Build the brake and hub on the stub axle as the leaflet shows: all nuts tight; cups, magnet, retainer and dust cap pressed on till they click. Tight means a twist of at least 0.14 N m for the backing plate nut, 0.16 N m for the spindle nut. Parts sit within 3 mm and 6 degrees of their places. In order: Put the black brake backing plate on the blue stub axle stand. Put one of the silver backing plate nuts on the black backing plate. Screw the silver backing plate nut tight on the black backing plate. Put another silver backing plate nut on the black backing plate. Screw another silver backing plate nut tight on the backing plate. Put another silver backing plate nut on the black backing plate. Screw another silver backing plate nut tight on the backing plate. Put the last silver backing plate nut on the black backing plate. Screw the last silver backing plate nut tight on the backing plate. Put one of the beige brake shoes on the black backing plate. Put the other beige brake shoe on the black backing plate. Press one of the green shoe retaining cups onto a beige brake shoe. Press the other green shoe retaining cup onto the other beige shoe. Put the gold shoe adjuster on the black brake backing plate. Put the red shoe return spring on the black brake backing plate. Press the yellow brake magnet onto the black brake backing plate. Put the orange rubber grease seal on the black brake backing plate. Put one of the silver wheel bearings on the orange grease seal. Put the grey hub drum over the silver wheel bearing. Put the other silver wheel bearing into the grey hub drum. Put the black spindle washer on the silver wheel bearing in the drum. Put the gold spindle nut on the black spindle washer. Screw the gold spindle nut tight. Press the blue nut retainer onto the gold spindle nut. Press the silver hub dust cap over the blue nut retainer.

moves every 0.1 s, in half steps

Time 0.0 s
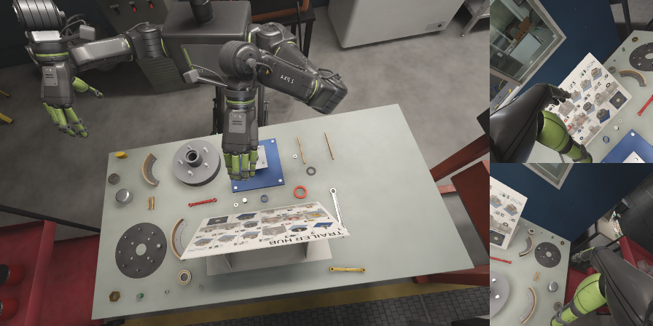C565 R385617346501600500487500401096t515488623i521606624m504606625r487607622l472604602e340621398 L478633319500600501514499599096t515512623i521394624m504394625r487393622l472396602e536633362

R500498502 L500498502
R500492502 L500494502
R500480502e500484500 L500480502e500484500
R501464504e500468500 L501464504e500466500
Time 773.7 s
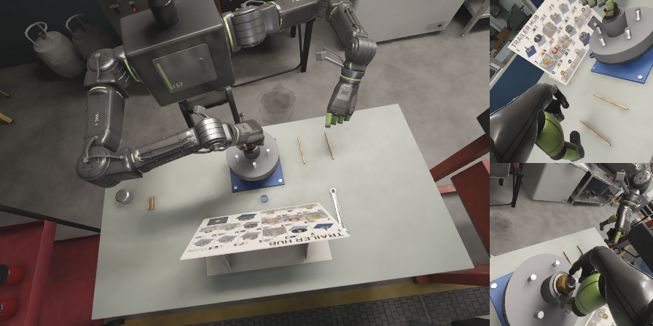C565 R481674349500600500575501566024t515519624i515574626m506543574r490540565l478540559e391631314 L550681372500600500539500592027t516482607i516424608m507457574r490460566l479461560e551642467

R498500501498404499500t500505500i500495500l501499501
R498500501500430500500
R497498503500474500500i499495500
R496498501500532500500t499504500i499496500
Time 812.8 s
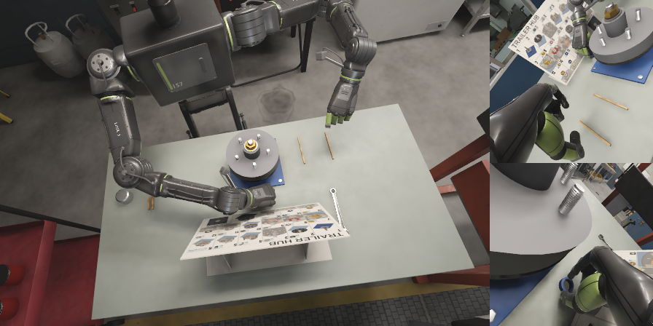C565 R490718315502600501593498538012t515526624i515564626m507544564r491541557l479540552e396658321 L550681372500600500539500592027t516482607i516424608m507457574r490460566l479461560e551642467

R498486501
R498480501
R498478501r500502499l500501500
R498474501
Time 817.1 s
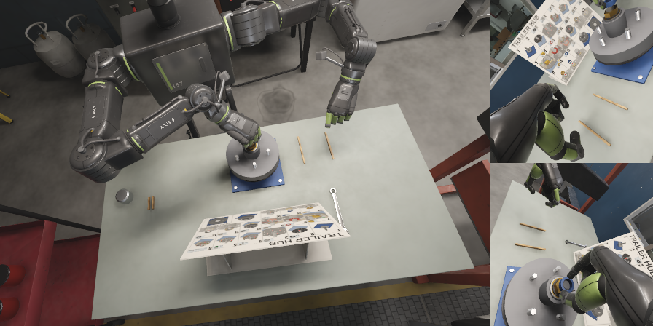C565 R481670349502600500593499462012t516526624i516563625m507545563r490543555l478542551e393622315 L550681372500600500539500592027t516482607i516424608m507457574r490460566l479461560e551642466

hold
hold
R498508501
R498512501
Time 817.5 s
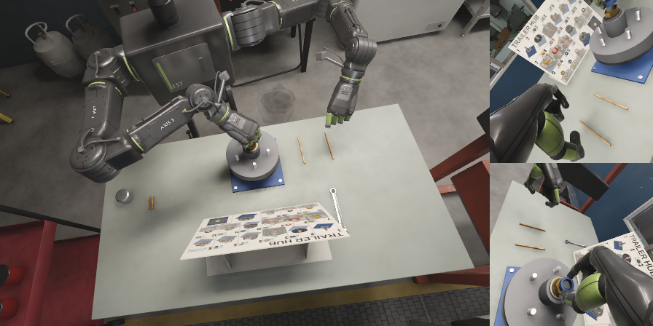C565 R481670349502600500593498462012t516526624i516563625m507545563r490543555l478542551e393622315 L550681372500600500539500592027t516482607i516424608m507457574r490460566l479461560e551642466

R498514501
R495516503
hold
hold
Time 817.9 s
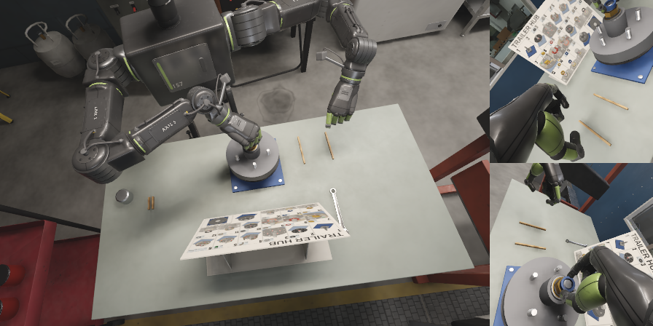C565 R482672349502600500592499462012t515527624i516564626m507545563r490543555l478542551e393623315 L550681372500600500539500592027t516482607i516424608m507457574r490460566l479461560e551642466

hold
hold
R496504505t504523492i504475490r500500501
R496508505t505531488i506468485
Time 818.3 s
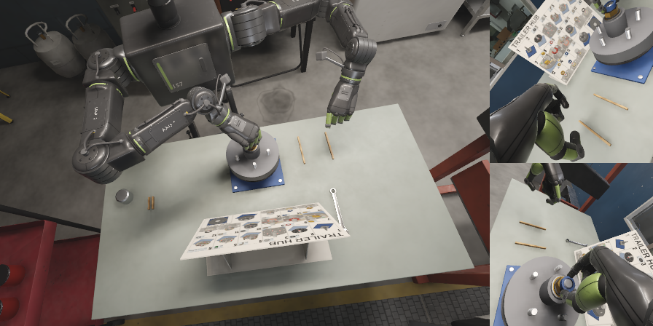C565 R481673349502600500592499462011t515528624i517564626m507545563r490543556l478542551e393624315 L550681372500600500539500592027t516482607i516424608m507457574r490460566l479461560e551642467

Ri504467484
Rt505531488i504466484
Ri506467485r500500499
hold
hold
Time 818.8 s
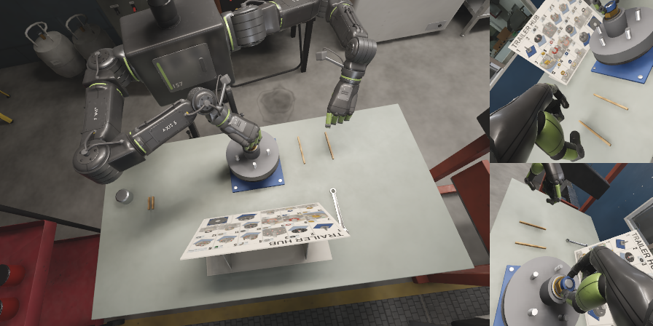C565 R482673349502600500592498462010t515529624i516564626m507545563r490543556l478542551e393624315 L550681372500600500539500592027t516482607i516424608m507457574r490460566l479461560e551642467

R494506505
R494508505
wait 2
R494498505
R494490505
R496490505
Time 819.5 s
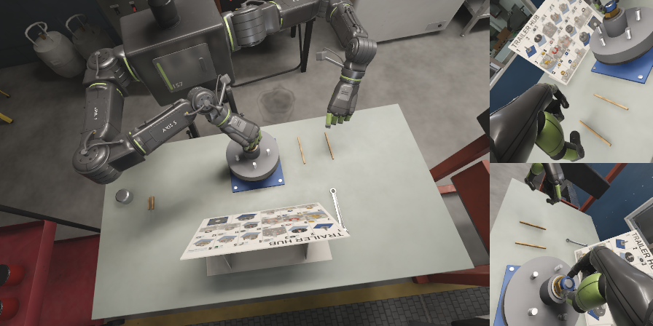C565 R481673349501600500592499462010t515529624i516564626m507545563r490543556l478542551e393624315 L550681372500600500539500592027t516482607i516424608m507457574r490460566l479461560e551642467

hold
Rt505531487i506466484
hold
Rt504524491i504473489
R494496505t502508498i502491498
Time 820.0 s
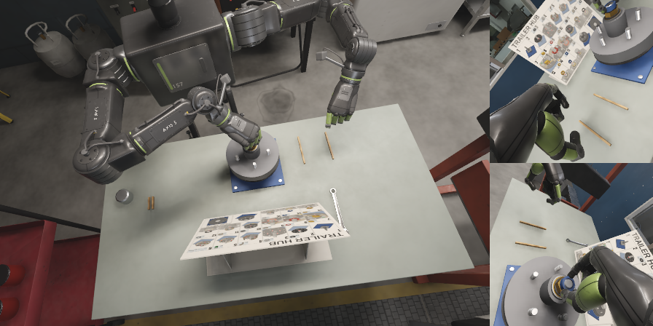C565 R481673349501600500592499462010t515529624i518565626m507545563r490543556l478542551e393624315 L550681372500600500539500592027t516482607i516424608m507457574r490460566l479461560e551642467

R496498505t500499500i499501500
R496496505t500496500i495503499
R498492501t501495500i498504499
R496482499t500494500i498505499m500499505r500498504l501498503e503482503
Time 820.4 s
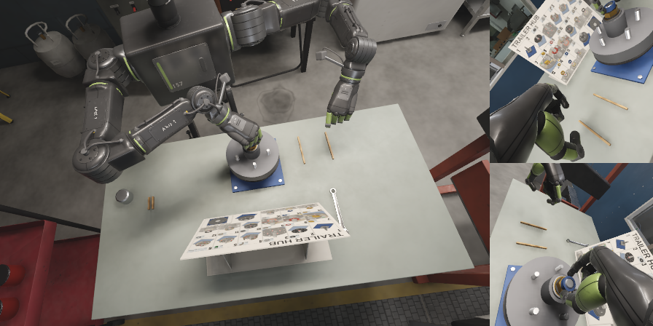C565 R481672350501600500593499462016t515526624i517569626m507545563r490543556l478542551e393623315 L550681372500600500539500592027t516482607i516424608m507457574r490460566l479461560e551642467

R496472499m500498507r500499504l500499503
R498466501i499502500m499499508r500498507l501498505
R493464502m499500506l500499503
R471468498i500499500r500500503
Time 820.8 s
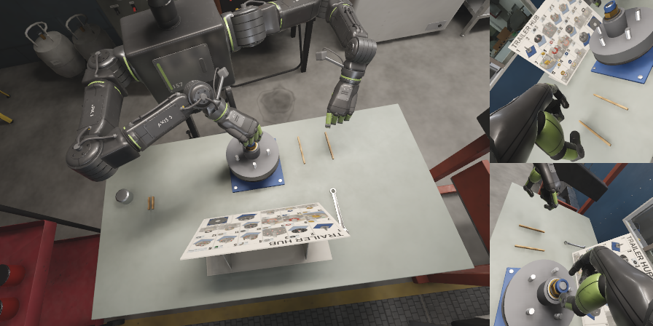C565 R481666349501600500593499462021t515522624i515573625m506543572r490540563l478540556e393619315 L550681372500600500539500592027t516482607i516424608m507457574r490460566l479461560e551643466

R445476490500496500500t500493501i500506500r500500502l500500502
R410496481500488500500t500482501i500517500m500501501r500500502
R384516475500480500500t500483500
R376526475500478500500m500500501r500500502l500500502e350524519
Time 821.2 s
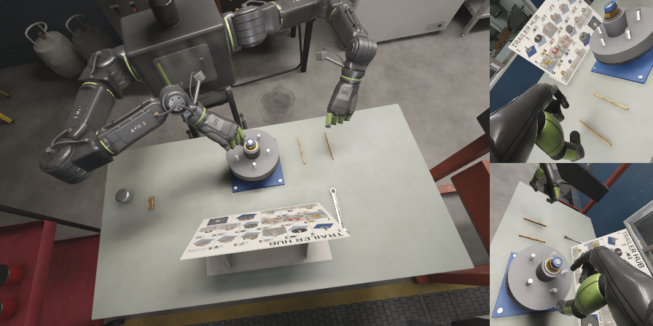C565 R464665345501600500595499470042t515507625i515587626m506544574r490541565l478540558e372621314 L550681372500600500539500592027t516482607i516424608m507457574r490460566l479461560e551643466

R375528477499478502500 Le499494502
R377530478498476501500
R378530476498476501500l501499501
R376532473499478502500
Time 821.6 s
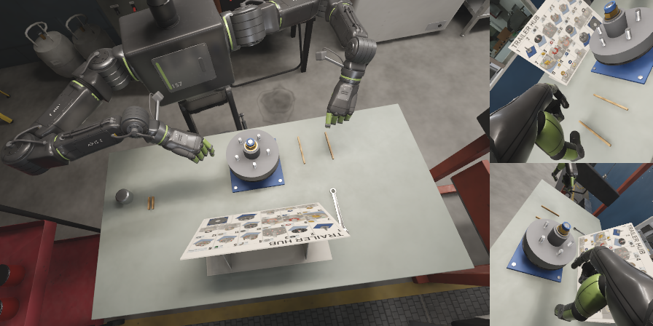C565 R437671340501600500599499487048t515503624i515589625m506543574r490541566l478539560e338626326 L550681372500600500539500592027t516482607i516424608m507457574r490460566l479461560e551642467

R375530473499478502500
R374532474499476504500
R374532474497476503500
R375532473498476501500
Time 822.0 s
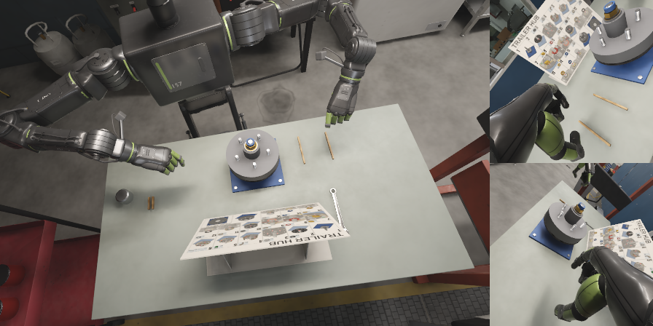C565 R411678334501600500600499504048t515503624i515590625m506543574r490540566l479539560e314629349 L549681372500600500539500592027t516482607i516424608m507457574r490460566l479461560e551642467

R375532473499476502500
R376530473499476504500
R376530473499476504500
R376532473499476504500
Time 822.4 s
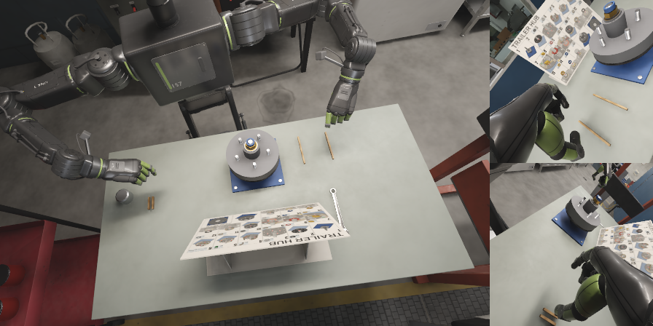C565 R385685328501600500598499521048t515503624i515590625m506543574r490540566l479539560e305628367 L549681372500600500539500592027t516482607i516424608m507457574r490460566l479461560e551642467

R378534474499476504500
R386534476501476504500
R398536478501480502500
R426540484499488502500
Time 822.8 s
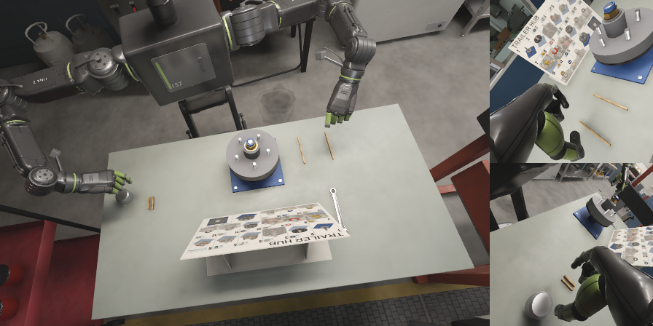C565 R360692322501600500593499536048t515503624i515590625m506543574r490540566l479539560e303626373 L549681372500600500539500592027t516482607i516424608m507457574r490460566l479461560e551642467

R455540491
R480524496
hold
hold
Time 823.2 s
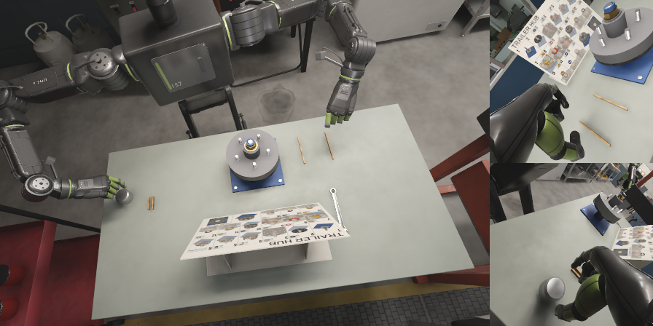C565 R354698321501600500593499538048t515503624i515590625m506543574r490540566l479539560e303627372 L549681372500600500539500592027t516482607i516424608m507457574r490460566l479461560e551642467

hold
hold
R501500498
R503500497
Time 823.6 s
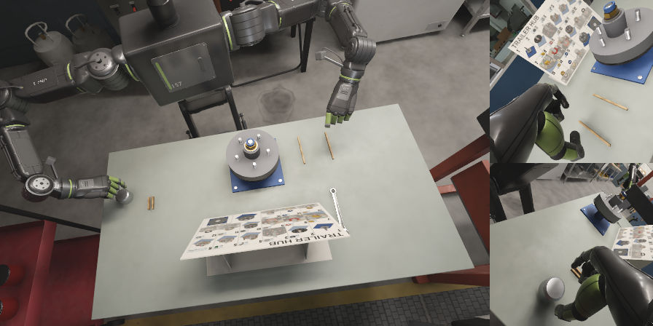C565 R354698321501600500593500538048t515503624i515590625m506543574r490540566l479539560e303627372 L549681372500600500539500592027t516482607i516424608m507457574r490460566l479461560e551642467

hold
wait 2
Ri500501500m500500501
Rt500497501i502505501m500501512
Rt500491500i505511500m499514534
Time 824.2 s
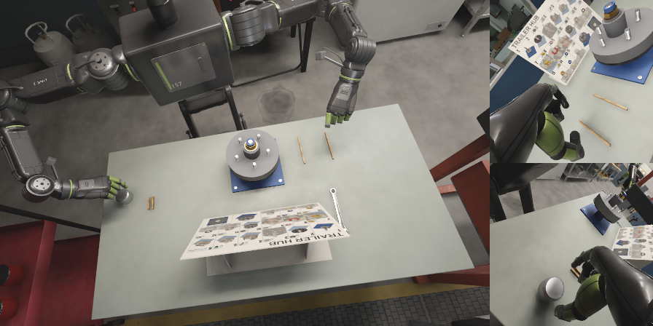C565 R355698321500600500593500538052t515501625i516594626m506543582r490540566l479539560e304627372 L549681372500600500539500592027t516482607i516424608m507457574r490460566l479461560e551642467

Rt500487499i506512499m499544546
Rt500488498i506510498m501557536
Rm502547515
Rm501524501
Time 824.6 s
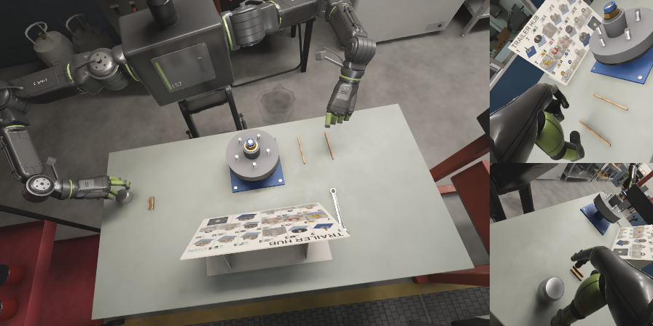C565 R355698321500600500593500538096t515488623i523605624m506601626r490540566l479539560e304627372 L549681372500600500539500592027t516482607i516424608m507457574r490460566l479461560e551642467

Ri501501500m500509499
Rm500503500
hold
R500500500t500511501i500492501m500493500
R500510500t500516502i500488501m500488500
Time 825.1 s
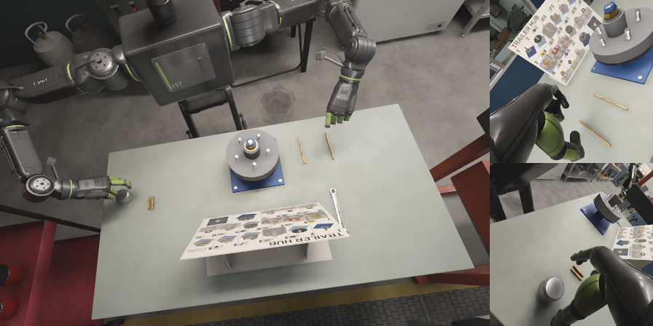C565 R355698321500600500593500538096t515490623i524604625m506605625r490540566l479539560e304627372 L549681372500600500539500592027t516482607i516424608m507457574r490460566l479461560e551642467

R500520500t500509501i500487500m500488500
R500526500502498501500t500506500i500495500m500495500
R500526500t500503500i500496500m500495500
R500524500t500505500i500497500m500498500r500500499l500500499
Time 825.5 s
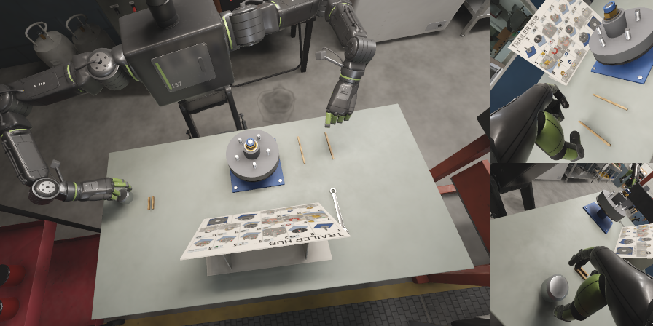C565 R355703320500600500592500539075t515502624i524592625m506594625r490540566l479539560e304628369 L549681372500600500539500592027t516482607i516424608m507457574r490460566l479461560e551642467

R499522502t500514500i500491500m500493499r500500497l500501498
R499514502t500501500i500499500m500498500r500499500l500501500
Rt500497500i500502500r500500501l500500501
Rt500493500
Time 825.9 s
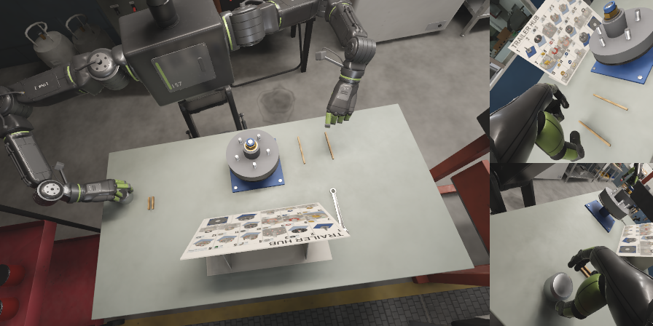C565 R355706321500600500592500538067t515507625i524588625m506589625r490540566l479539559e305628368 L549681372500600500539500592027t516482607i516424608m507457574r490460566l479461560e551642467

hold
R500500500
R499506502
R497516503
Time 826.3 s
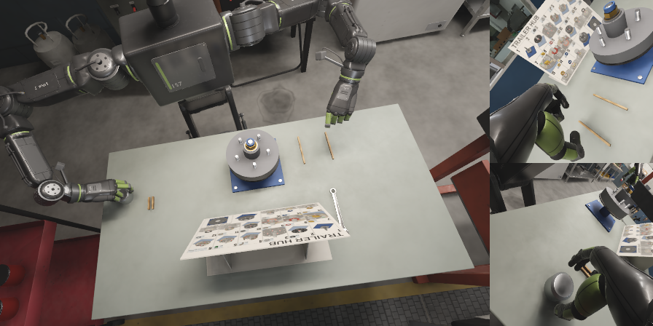C565 R355707321500600500592500539071t515504625i524590625m506590625r490540566l479539560e305628368 L549681372500600500539500592027t516482607i516424608m507457574r490460566l479461560e551642467

R497528503
R499534502
R500526500
R500514500
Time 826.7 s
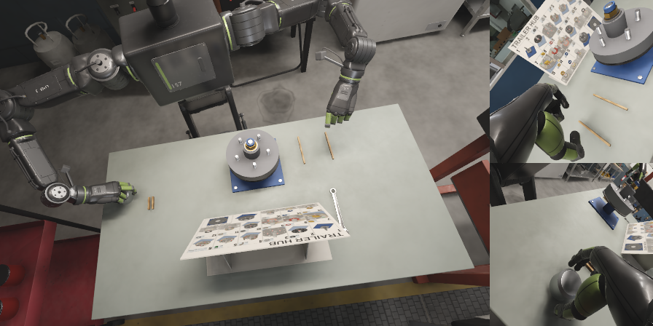C565 R354714321500600500592500539071t515504625i524590625m506590625r490540566l479539560e305629366 L549681372500600500539500592027t516482607i516424608m507457574r490460566l479461560e551642467

R502506501
R502504501
hold
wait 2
R500500500t500505500i500495500m500495500
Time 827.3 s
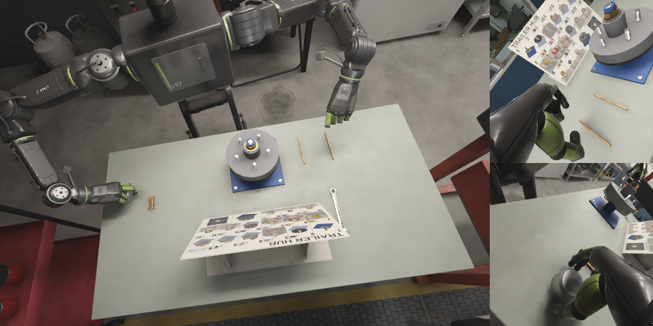C565 R354714321500600500592500539071t515504625i524590625m506590625r490540566l479539560e306630366 L549681372500600500539500592027t516482607i516424608m507457574r490460566l479461560e551642467

hold
R500500500i500495500m500495500
Rt500504500i500495500m500495500
Rt500504500i500495500m500495500
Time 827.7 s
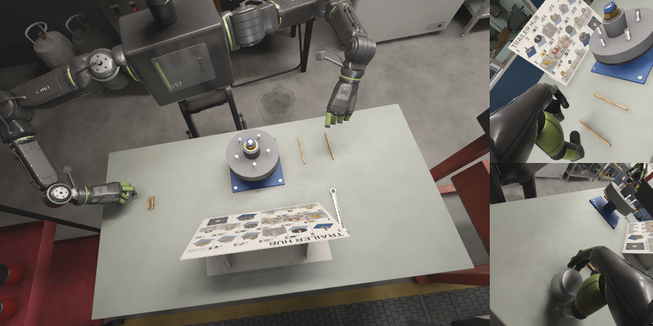C565 R354715321500600500592500538059t515509625i524583625m506584625r490540566l479539560e306630366 L549681372500600500539500592027t516482607i516424608m507457574r490460566l479461560e551642467

Rt500504500i500495500m500495500
Rt500504500i500495500m500495500
Rt500504500i500495500m500495500
Rt500504500i500495500m500495500
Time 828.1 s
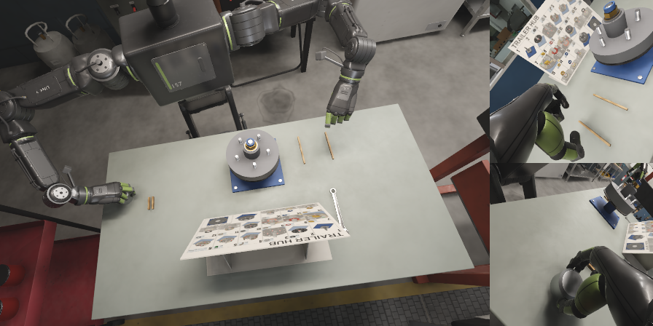C565 R354715321500600500592500538049t515513625i524578625m506578626r490540566l479539560e306630366 L549681372500600500539500592027t516482607i516424608m507457574r490460566l479461560e551642467

Rt500502500i500499500m500499500
Rt500507499i500498500m500498499r500500498l500500498
Rt501513498i499496499m500496498r500500497l501500497
Rt501514498i499494499m500494498
Rt501514498i499492499m500492498r500500497l501501497
